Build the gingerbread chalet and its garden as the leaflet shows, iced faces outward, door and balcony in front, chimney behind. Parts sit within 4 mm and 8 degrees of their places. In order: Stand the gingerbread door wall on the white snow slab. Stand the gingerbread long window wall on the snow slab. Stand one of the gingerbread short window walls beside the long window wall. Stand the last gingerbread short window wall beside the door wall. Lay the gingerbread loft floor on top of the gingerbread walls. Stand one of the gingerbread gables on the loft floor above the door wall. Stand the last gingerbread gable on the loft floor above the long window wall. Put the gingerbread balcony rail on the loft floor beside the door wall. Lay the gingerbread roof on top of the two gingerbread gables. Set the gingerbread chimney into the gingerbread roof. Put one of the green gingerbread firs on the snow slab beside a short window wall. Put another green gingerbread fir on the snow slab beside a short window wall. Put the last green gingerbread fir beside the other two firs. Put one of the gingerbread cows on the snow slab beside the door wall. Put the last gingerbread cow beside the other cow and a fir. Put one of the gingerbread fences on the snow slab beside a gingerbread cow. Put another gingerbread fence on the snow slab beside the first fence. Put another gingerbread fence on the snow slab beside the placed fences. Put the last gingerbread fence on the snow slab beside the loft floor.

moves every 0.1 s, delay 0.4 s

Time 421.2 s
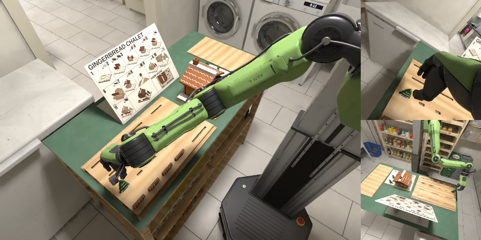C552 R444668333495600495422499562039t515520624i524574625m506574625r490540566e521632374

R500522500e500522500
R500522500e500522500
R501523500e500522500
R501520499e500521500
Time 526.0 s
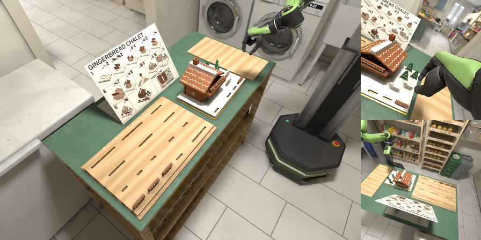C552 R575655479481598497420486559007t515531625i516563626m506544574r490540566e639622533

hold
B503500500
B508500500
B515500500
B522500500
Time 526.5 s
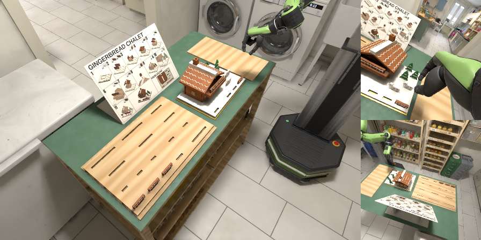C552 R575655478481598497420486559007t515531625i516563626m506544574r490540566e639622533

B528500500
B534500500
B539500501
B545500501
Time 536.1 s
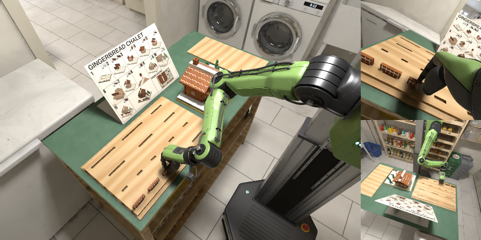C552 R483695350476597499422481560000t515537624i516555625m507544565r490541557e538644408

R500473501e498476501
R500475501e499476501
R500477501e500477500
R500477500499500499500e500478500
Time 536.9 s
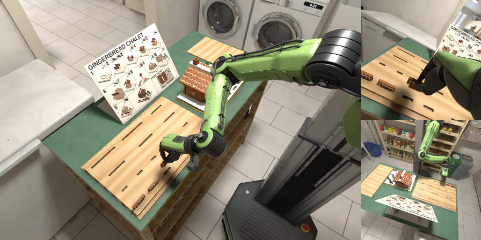C552 R483676350475597500422480560000t515537624i516555625m507545563r490542556e538627408

R500475501e499477500
R500476500e499477500
R500480500e501479500
R500486500e502482500
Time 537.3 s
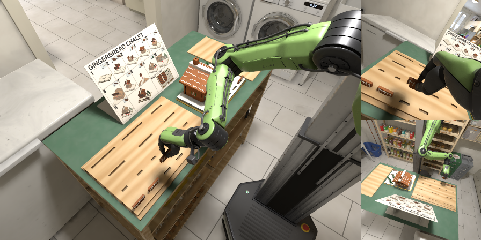C552 R484666350476597499422481560000t515537624i516555625m507545563r490542556e538617408

R500493501
R500498500
hold
R500499499
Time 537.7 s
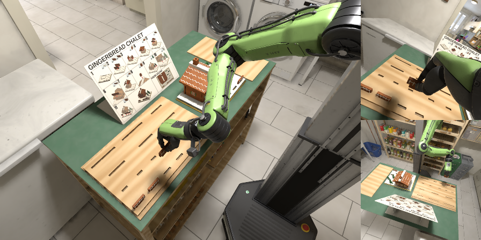C552 R484657350476597499422481560000t515537624i516555625m507545563r490542556e538607408

hold
hold
B498500500
B493500500
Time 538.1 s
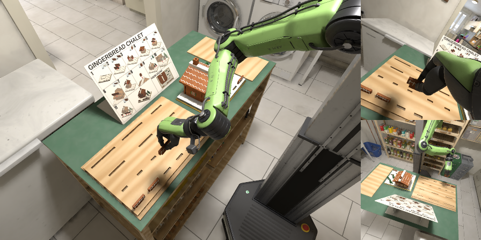C552 R483655350476597499422481560000t515537624i516555625m507545563r490542556e538605408

B486500500
B479500501
B471500501
B464500500
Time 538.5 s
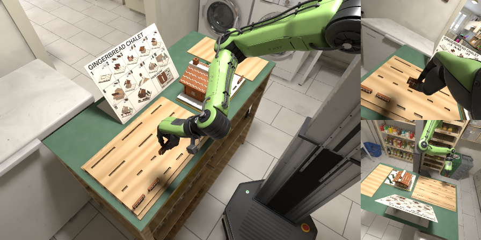C552 R484655351476597499422481560000t515537624i516555625m507545563r490542556e538605409

B458500500
B452500501
B446500501
B442500501
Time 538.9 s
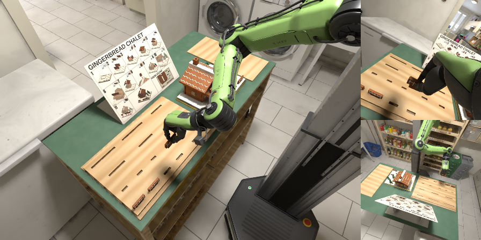C552 R489655358476597499422481560000t515537624i516555625m507545563r490542556e543605415

B438500501
B434500501
B431500501
B429500501
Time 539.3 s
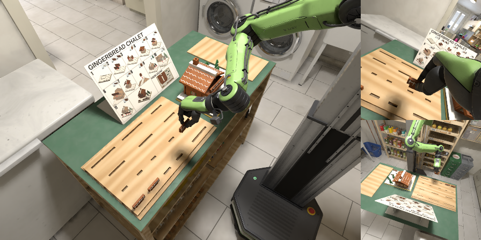C552 R502655376476597499422481560000t515537624i516555625m507545563r490542556e555605431

B427500501
B427500501
B427500501
B428500501
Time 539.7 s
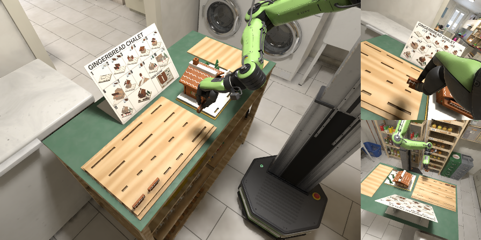C552 R519655399476597499422481560000t515537624i516555625m507545563r490542556e571605454

B429500501
B431500501
B435500501
B438500501
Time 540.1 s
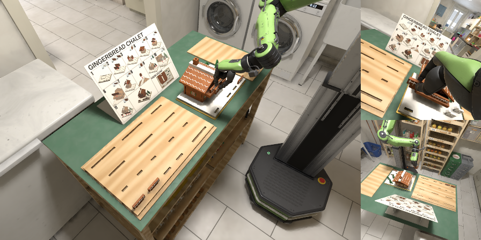C552 R537655424476597499422481559000t515537624i516555625m507545563r490542556e589605479

B443500501
B448500501
Rt502509497m500500499r499501499 B453500501
B458500501
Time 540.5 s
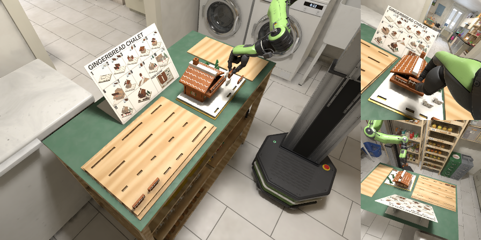C552 R554655447476597499422481559000t515537624i516555625m507545563r490542556e606605503

B465500500
B472500500
B480500500
B487500500
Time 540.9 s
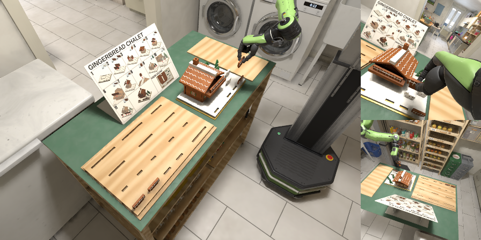C552 R567655465476597499421481559000t515537624i516555625m507545563r490543556e619605522

B494500500
hold
hold
R500500498501500499500
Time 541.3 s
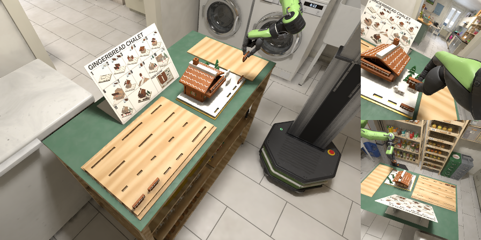C552 R573655474476597499421481559000t516537624i516555625m507545563r489543555e626605532

R501500498
R501501497502499498500
R500502495503499497500
R498501492504499496500
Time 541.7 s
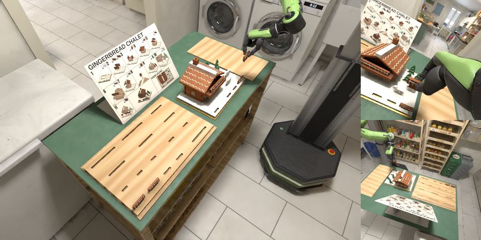C552 R573655474476597499421481559000t516537624i516555625m507545563r489543555e627605533

R496499489503499496500
R492496487501501498500
R488492487499502500500
R487491490497502502500
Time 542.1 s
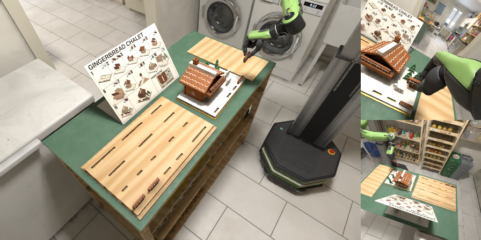C552 R573656472480598502420482557000t516537624i516555625m507545563r489543555e628608531

R489491493497502503500
R492493496497502503500
R494495497498501503500
hold
